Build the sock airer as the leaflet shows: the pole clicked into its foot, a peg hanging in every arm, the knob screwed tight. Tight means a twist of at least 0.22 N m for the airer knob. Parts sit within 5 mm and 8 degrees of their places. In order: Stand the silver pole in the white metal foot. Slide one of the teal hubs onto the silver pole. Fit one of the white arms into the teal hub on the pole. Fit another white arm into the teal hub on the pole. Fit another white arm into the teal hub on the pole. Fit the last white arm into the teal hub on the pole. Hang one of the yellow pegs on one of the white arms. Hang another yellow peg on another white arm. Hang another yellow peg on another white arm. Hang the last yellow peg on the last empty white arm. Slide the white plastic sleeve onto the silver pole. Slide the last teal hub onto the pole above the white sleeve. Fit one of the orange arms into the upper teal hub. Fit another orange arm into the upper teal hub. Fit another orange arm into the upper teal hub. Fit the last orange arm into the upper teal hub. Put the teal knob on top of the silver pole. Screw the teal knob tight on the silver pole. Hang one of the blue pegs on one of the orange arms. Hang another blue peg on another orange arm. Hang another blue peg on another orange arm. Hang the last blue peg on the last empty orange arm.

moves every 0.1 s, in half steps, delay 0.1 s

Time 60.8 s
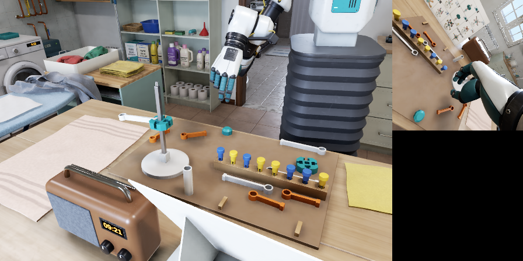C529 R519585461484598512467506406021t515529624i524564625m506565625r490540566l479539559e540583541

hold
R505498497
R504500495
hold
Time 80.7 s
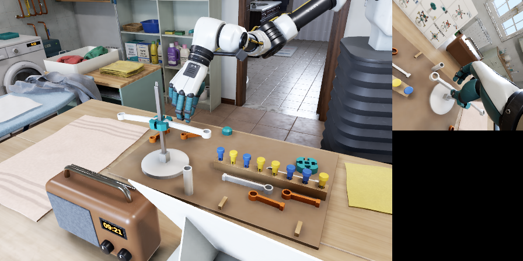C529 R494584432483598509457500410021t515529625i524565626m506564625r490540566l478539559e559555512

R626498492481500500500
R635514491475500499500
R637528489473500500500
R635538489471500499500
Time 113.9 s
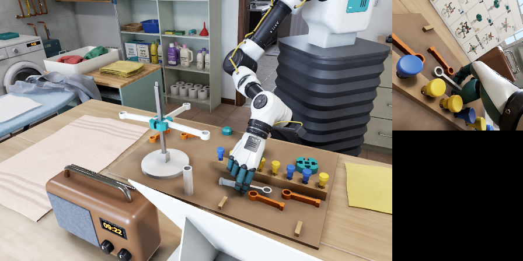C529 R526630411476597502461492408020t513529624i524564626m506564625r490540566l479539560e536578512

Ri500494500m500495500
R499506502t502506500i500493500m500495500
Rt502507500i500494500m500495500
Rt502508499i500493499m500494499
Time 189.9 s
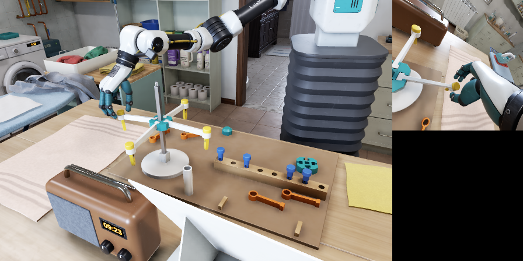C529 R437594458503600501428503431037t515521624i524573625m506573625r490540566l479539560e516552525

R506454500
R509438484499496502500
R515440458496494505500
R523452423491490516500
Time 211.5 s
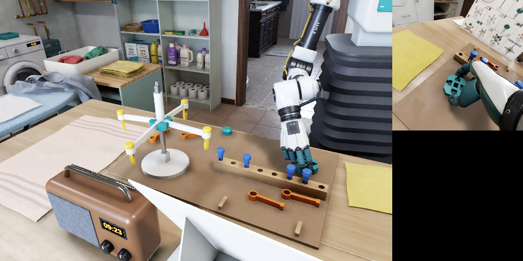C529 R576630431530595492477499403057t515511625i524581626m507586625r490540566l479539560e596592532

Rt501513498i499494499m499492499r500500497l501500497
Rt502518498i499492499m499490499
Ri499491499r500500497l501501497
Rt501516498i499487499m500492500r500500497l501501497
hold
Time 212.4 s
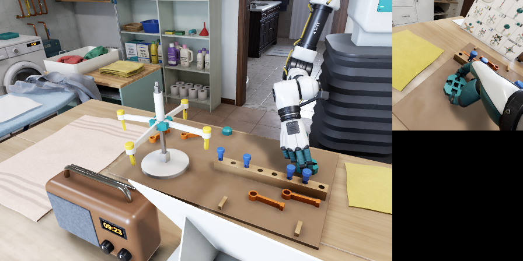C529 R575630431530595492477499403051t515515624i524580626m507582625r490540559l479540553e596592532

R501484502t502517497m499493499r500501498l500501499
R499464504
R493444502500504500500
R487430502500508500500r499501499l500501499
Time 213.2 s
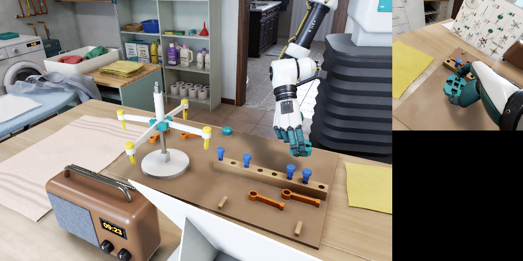C529 R565610432528595489461500408051t515514624i524580626m506581625r490541556l478542551e582586534

R403416510500554500500
R402418512499558502500
R401420516501562502500
R400420518502564501500
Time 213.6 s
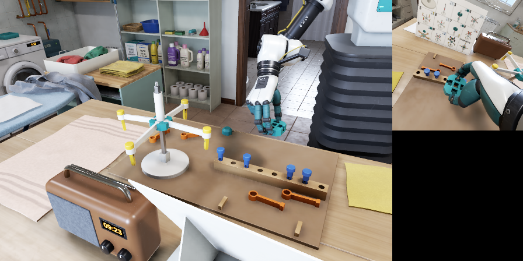C529 R543594434522595478429500429051t515514624i524580626m506581625r490543556l478542551e569578534

R395422514500566500500
R390424510499566502500
R388424510501566502500
R390422510502566501500
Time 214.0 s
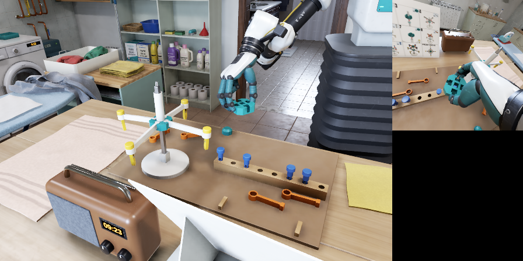C529 R521578437510595471405500469051t515514624i524580626m506581625r490543556l478542551e562570525

R390422510502564501500
R390426510502560501500
R388432512501554502500
R388438512501550502500
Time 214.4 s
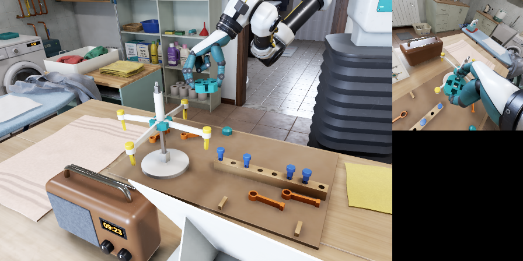C529 R496563439497595470401501513051t515514624i524580626m506581625r490543556l478542551e560559506

R396446512501542502500
R409454512501534502500
R428476509501524502500
R453506504501516502500
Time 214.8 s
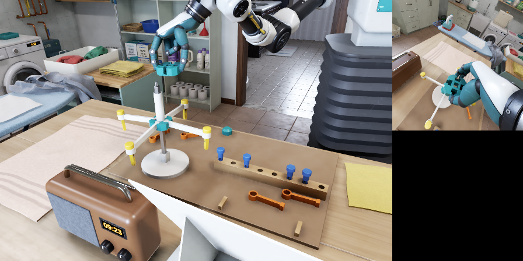C529 R475553442488595472408500540051t515514624i524580626m506581625r490543556l478542551e558542493

R479528502501508502500
R498536501
R506528502500500500500
hold
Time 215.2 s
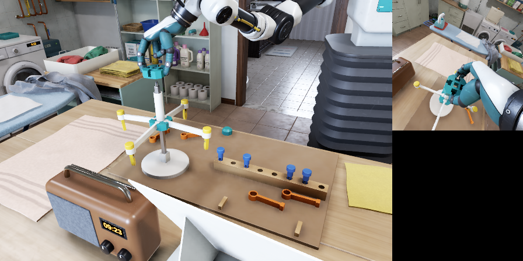C529 R470559443486596474411499545051t515514624i524580626m506581625r490543556l478542551e559542492

hold
hold
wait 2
R505496504
hold
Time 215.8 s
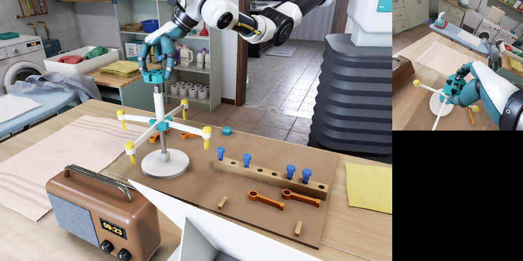C529 R470560442487596474411500545051t515514624i524580626m506581625r490543556l478542551e559542492

hold
hold
R503496503499500502500
R501500502
R501506502499500504500
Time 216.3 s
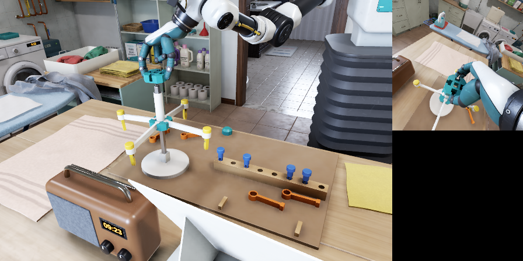C529 R470560443486595473411499545051t515514624i524580626m506581625r490543556l478542551e559542493

R502506501
R502506501
R502504501
R503506503
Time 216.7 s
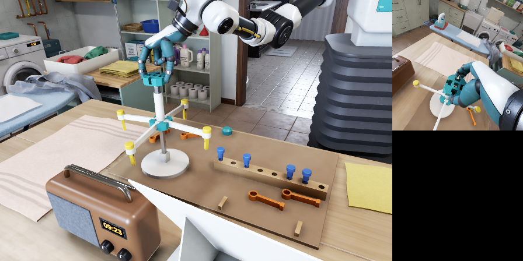C529 R469562442485595473411498545051t515514624i524580626m506581625r490543556l478542551e559544493

R505506504
R503508503
R503508503
R503510503
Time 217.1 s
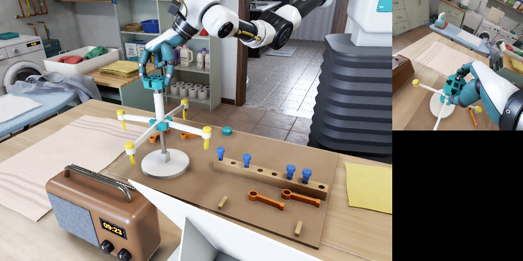C529 R469565443485595473411498545051t515514624i524580626m506581625r490543556l478542551e559545494

R503510503
R503510503
R503508503
R503508503
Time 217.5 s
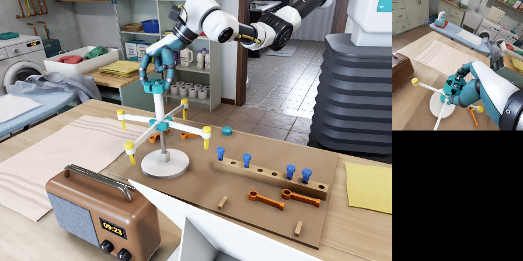C529 R469568443485595473411498545051t515514624i524580626m506581625r490543556l478542551e559546494

R503508503
R504508501
R504504501
hold
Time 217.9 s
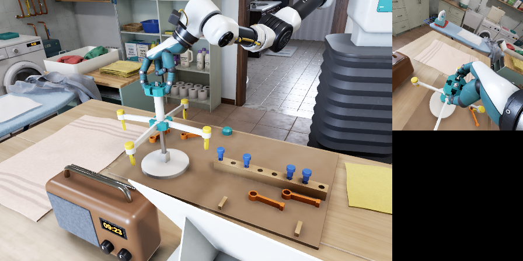C529 R469569443485595473411498545051t515514624i524580626m506581625r490543556l478542551e560547495

hold
Rt501510499i499494499m500497499
R502502501t500501500i500499500m500499500
Rt500498500i500502500m500502500
Rt500497500i500504500m500504500
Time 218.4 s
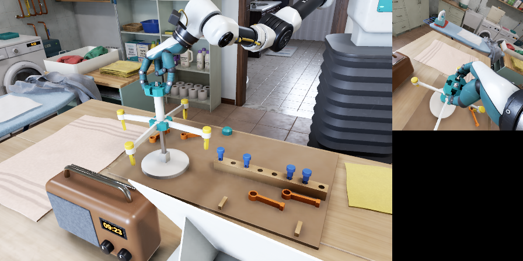C529 R469570443485595473411498545054t515512624i524581626m506581625r490543556l478542551e560547495

Rt500491500i500509500m500510500r500499502l500499501
R504496501t500491500i500508500m500507500r500498504
Ri500505500l501498505
Rt500499500r500499506l501499504
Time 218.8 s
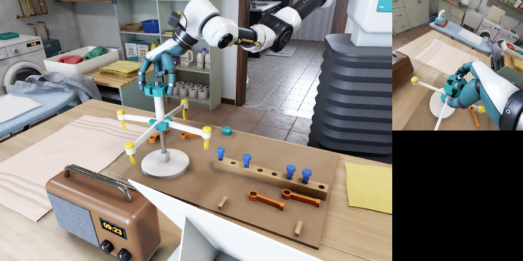C529 R469570442485595473411498545071t515503624i524589626m506589625r490541559l478540553e560547494

hold
Rr500500504l501499503
R503486503r500500502
R503468503r500500502l500499502
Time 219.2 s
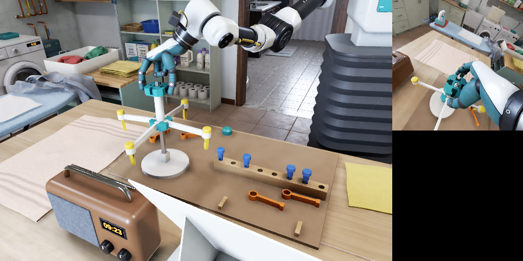C529 R469570442485595473411498545071t515504624i524589626m506589625r490541564l479539557e560547494

R503452503r500500502l500500502
R505450504
R505458504
hold
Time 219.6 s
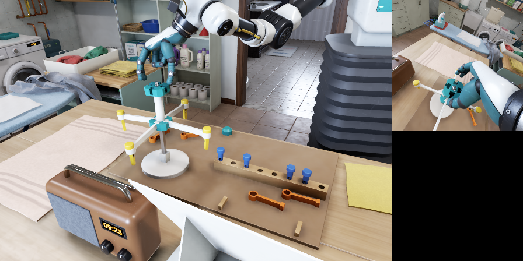C529 R469561443485595473411498545071t515504624i524589626m506589625r490541566l479539559e559543493

R504490501
hold
hold
R511472503499504502500t500505500i500497500m500495501
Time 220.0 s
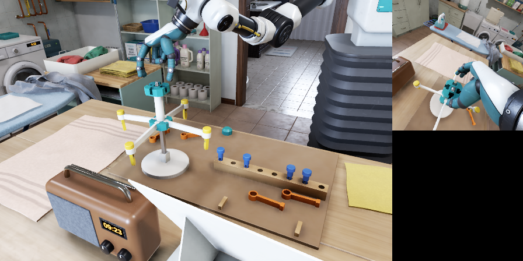C529 R469560442485595473411498545071t515504624i524589626m506589625r490541566l479539559e559543493

R521450506499508504500t500513500i500489500m500488501
R545452510498512508500m500488500
R571480513497516511500t500511500i500489500m500488500
R588524521492524520500t500510500i500488500m500487500
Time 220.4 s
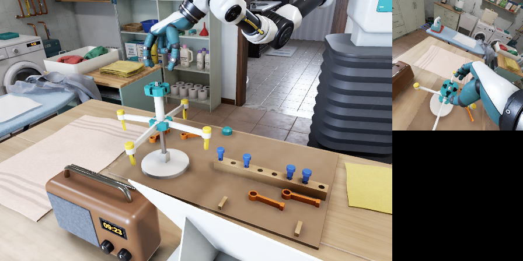C529 R477553444478594473415495552046t515516624i524578626m506577625r490541566l479539559e561548494

R589560529488530526500t500509500i500487500m500488500
R583590538486534527500t500509500i500494500m500494500
R575604544484540524500t500503500i500495500m500497500
R563616548485542514500t500503500m500499500
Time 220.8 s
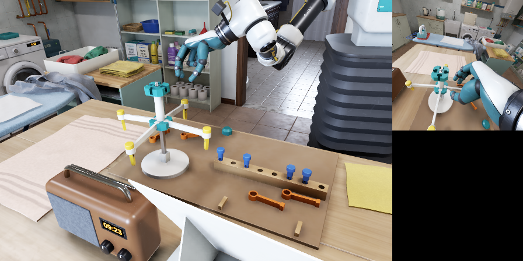C529 R493569450455585473431486571025t515526624i524567626m506566626r490541566l479539559e569569506

R551622553489544503500i500496499m500497499
R533614558496544486500t500502500i500499500m500499500
R521612567502544473500t500502500
R506604571509542465500m500501500
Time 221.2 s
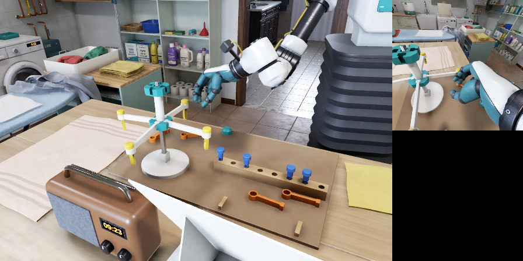C529 R500593462453587484456493589022t515528624i524565626m506564625r490541566l479539559e575577512

R494600575514540460500
R482586574513532464500
R478576571510526474500
R481558557507518485500
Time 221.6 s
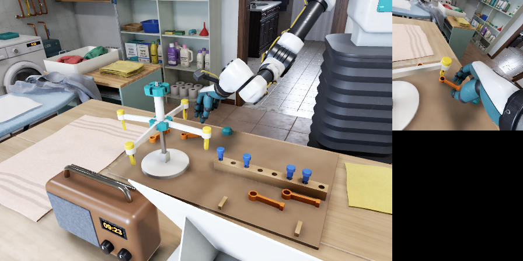C529 R498613478473596500477493597021t515529625i524565626m506565625r490541566l479539559e571574513

R484538539504512493500
R492516520
R498502508
hold
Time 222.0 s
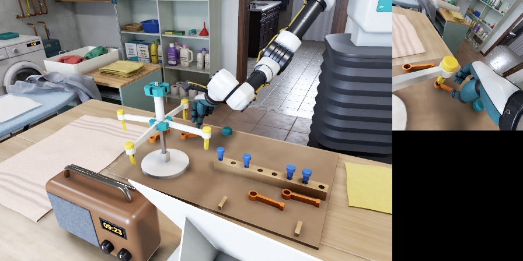C529 R495619483476597503482492598021t515529625i524565626m506565625r490541566l479539559e569573513

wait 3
R502496501
hold
R502496501
hold
R502496501
hold
R501502502
R497518503501500498500
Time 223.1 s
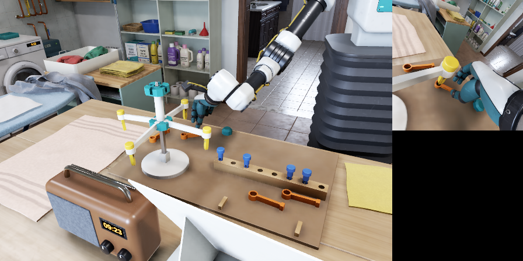C529 R495619483476597503481492598021t515529625i524565626m506565625r490541566l479539559e569573513

R494532505
R496540507
R496538505
R497532503
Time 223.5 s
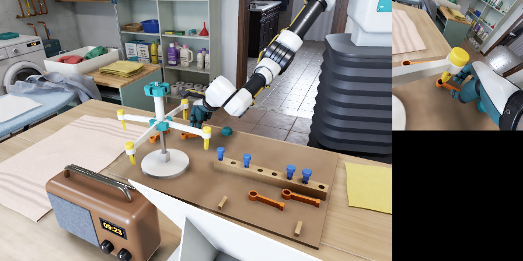C529 R494627484477597504481492598021t515529625i524565626m506565625r490541566l479539559e570572510

R498522501
hold
R503504503
hold
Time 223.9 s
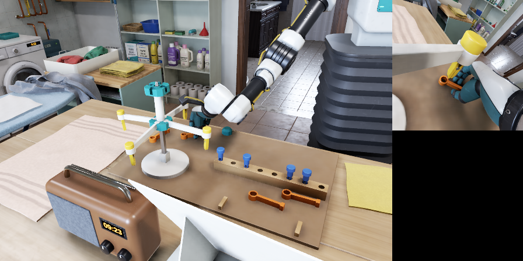C529 R493630484477597503481492598020t515530624i524565626m506565625r490541566l479539559e570571507

Rt501498500
Rt500502500i500495499m500497500
Rt500503500i500493499m500495500
Ri500494500
Rt500503500i500496500m500495500
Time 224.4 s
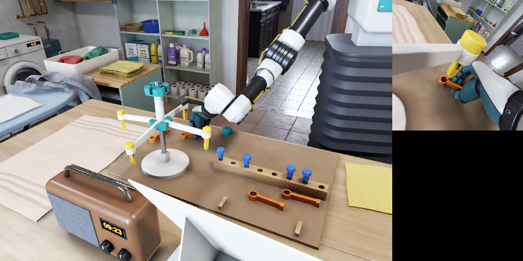C529 R493630484477597503481493598015t514531624i524560625m506562625r490541566l479539559e570571507

Rt501504500i500495500m500495500
Ri500495500m500495500
Rt500505500i500495500m500495500
Rt500504500i500495500m500495500
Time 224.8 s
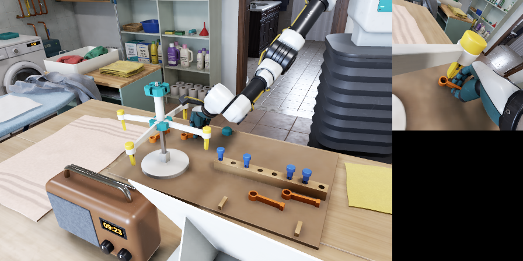C529 R493630484477597503481492598007t515533624i524555626m506556625r490541566l479539559e570571507

Rt500499500i500499500m500495500
Rt500504499i499498499m500499500
R504496501t501510497i498495498m499497498r500500498l500501499
R504478499t501517495i498493497m499496497r500500497l501500497
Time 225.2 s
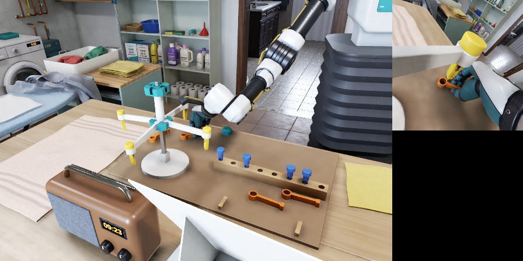C529 R493630484477597503481492598005t515533625i524553626m507554625r490541566l479539559e570571508

R500460508502498501500t502517494i498492497m499494497
R493454529508496500500t501512497i499494498m500496498r500500497l501500497
R485452548514488496500t502511497r500500497l500500497
R472434558517472486500
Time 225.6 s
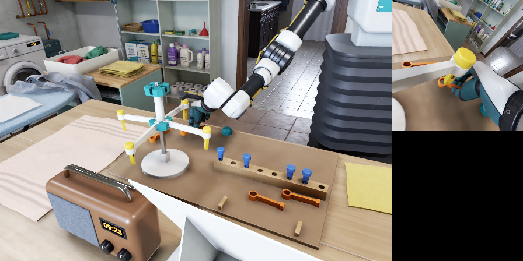C529 R491624488477597507479488597003t515535624i524553626m506554625r490541562l479539556e568572514

R462414549515456479500r500500497l500500498
R459400519508446473500t501513496i498493497m500495497l500501498
R461396490503438470500t501514495i498492497m499494497r500501497
R465398471501434471500t501513495i498493497l500501498
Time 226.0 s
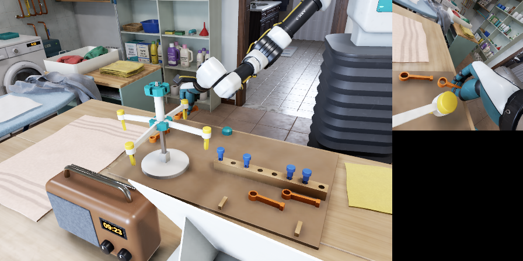C529 R484607495490599509448487584003t515535624i524552626m507554625r490540559l479540553e558566528

R472406460498432472500t502511496i498494498m499495498r500501498
R478414456495432475500l500501499
R482418455492432479500r499501499
R484422451491430481500t502513496i498493497r499501499l500501499
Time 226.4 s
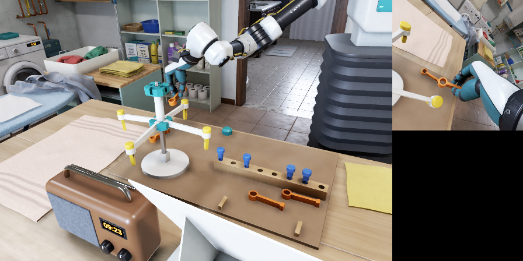C529 R478589486505600506413502550003t515535624i524553626m506554625r490542557l478541551e550556531

R487424448490430484500t502515495i498492496m500494497
R490430445489428488500t502516495r500501499
R492436443486430492500i498492497
R495438442483430495500
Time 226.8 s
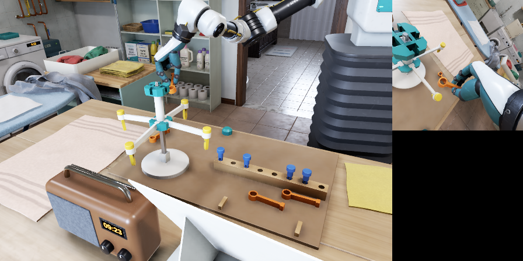C529 R476575475514599504401514502003t515535624i524553625m506554625r490543556l478541551e546548530

R500440439478430497500
R504442439473432500500
R511448436468434503500
R514454433463438505500
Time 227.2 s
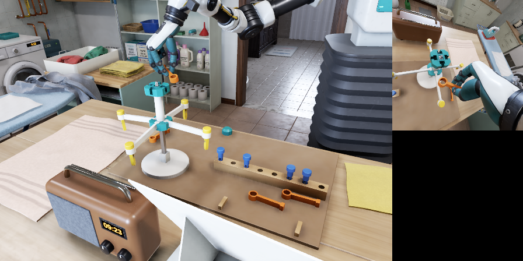C529 R475563462515599496413511453003t515535624i524553626m506554625r490543556l478541551e543541529

R518462428457442504500
R522470421451448502500
R524484422450458499500
R523498430453470496500
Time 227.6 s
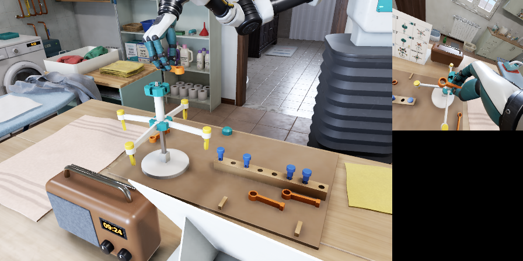C529 R478556446519594473438490422003t515535624i524553626m506554625r490543556l478541551e543539527

R520510448464482495500
R513524471480492496500
R507526492t502513496i498492497
R506516502t501510497i499494498m500496498
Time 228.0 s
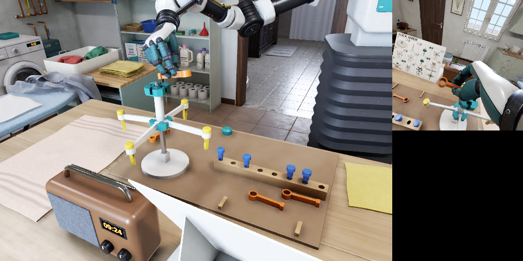C529 R481559436525587457447475419003t515535624i524553626m506554625r490543556l478541551e544541525

hold
hold
hold
hold
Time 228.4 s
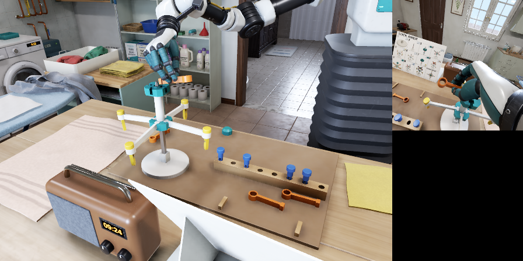C529 R481561436525587457447475419003t515535624i524553626m506554625r490543556l478541551e544541526

hold
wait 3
R506496500500506500500
R506496500502512499500
R506500502
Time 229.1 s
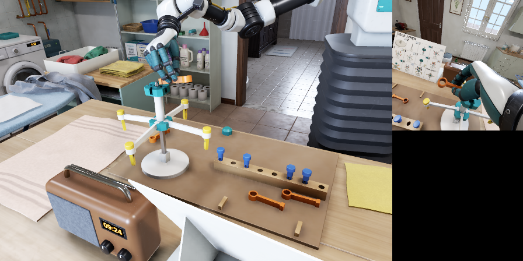C529 R481561436523587456444475421003t515535624i524553626m506554625r490543556l478541551e544542527

R504504501
R501504502
R499502502
R501500502501500502500
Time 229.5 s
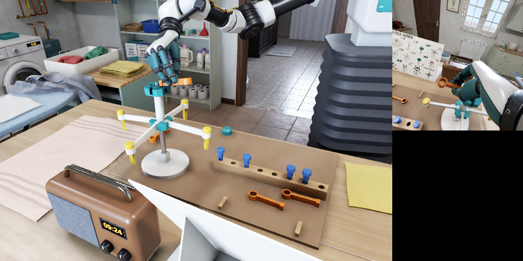C529 R481562436523587456442476422003t515535624i524553626m506554625r490543556l478541551e544543527

R504500501503500505500
R506502500507500512500
R510502501509500519500
R513504500511500524500
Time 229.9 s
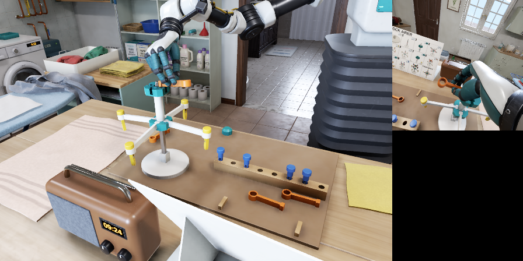C529 R481564436516590460444475421003t515535624i524553626m506554625r490543556l478541551e545544528

R511502499511500524500
R510502501508500515500
R508498502505500504500
R502498501514500494500
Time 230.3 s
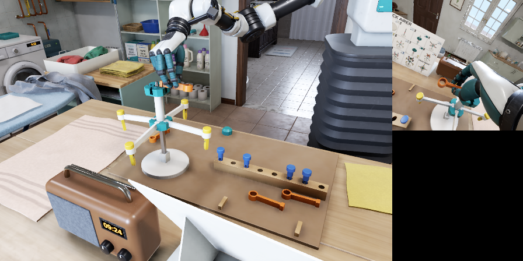C529 R482565436506594466447474419003t515535624i524553626m506554625r490543556l478541551e545546529

R499498496524500489500t502511497
R500500492530500484500i498493497m499495497
R500502492529500486500t502513496m499494497
R502502494521500492500t502515495i498492497
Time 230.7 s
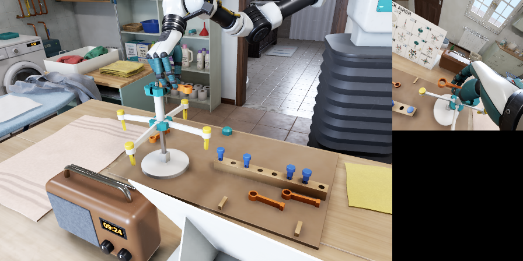C529 R481566435516597483446494416003t515535624i524552626m506554624r490543556l478541551e549542510

R502500499509500497500t503516495
Rt502514495i498493497m500495498
R503496505t502511496i498494497m500496498
R503496503499500502500
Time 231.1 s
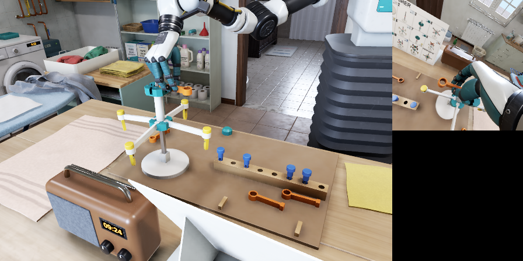C529 R481566435518598487446499416003t515535624i524553625m506554625r490543556l478541551e550539506

Rt502511497
hold
R503498503
R503502503
